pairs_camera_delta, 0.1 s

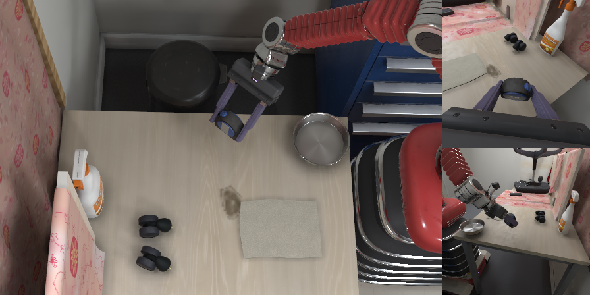R 16 -51 1841, -48 77 43, -78 -59 19, 72. Camera 1800, 5 -38 -93

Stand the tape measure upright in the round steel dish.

position x=+58 y=+4 z=+4 rotation rx=-0.1 ry=-0.9 rz=-4.0 grip=-10
